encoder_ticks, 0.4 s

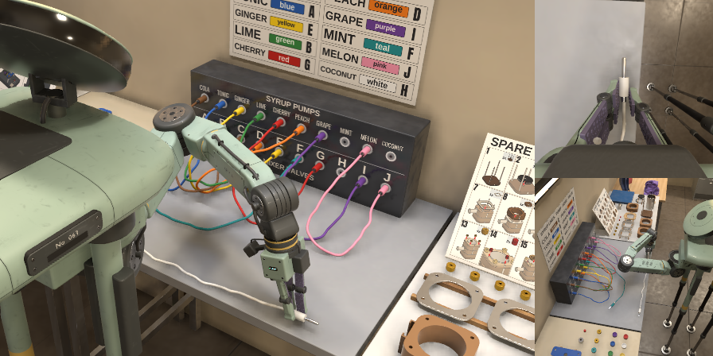R joints -23 100 76 139 -101 -80 -30, 429 -284 38, 1 -22 -97, -100 -4 0, 15. Torso joints 618. Base. Camera -423 -712 923, 73 43 -52, 53 -85 4
1789,3184,2911,3631,902,1133,1702,15,618,0,0,2048

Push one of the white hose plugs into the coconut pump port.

1760,3240,2844,3543,834,1090,1630,0,618,0,0,2048
